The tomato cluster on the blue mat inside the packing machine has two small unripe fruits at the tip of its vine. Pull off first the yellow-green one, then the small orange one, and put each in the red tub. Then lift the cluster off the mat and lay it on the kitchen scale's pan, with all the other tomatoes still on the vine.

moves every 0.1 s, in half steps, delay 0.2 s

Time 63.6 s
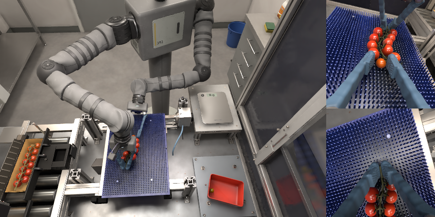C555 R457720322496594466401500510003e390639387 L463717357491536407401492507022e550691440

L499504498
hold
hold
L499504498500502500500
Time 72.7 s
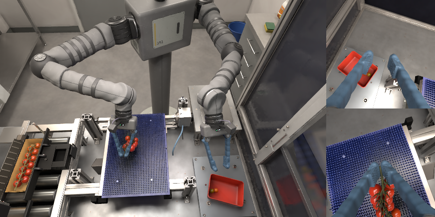C555 R458698329495581442400500508003e382636394 L551678310516567428403500478031e578647430

R506452528496494501500e489486513 L509350533
R503452528496494501500e489486513 L510350535503502500500
R504452529496494501500 L510350535
R504452529496494501500 L510348535502502499500
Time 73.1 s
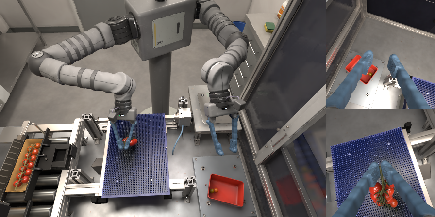C555 R458690333497579439400500505003e380635396 L551652315516568428403500478031e579634431

R506454528496494501500 L510352535
R503460525 L508374529500502500500
R501470519498496501500 L506402523
R501482512 L505442514
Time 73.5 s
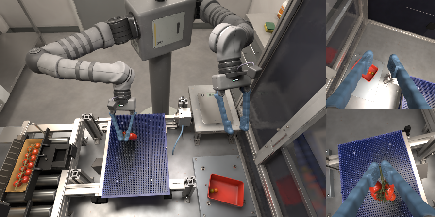C555 R459682338499577436400500501003e378633398 L553627321516568429402500479031e577620433

R501492504
hold
hold
hold
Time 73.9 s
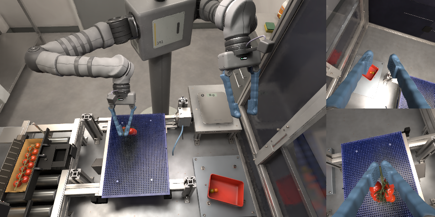C555 R459679340499577436400499500003e378633399 L554617323515568429402500479031e576615434

R521494502499496498500
R544490505499492498500
R574484510499486498500
R597480514500482500500
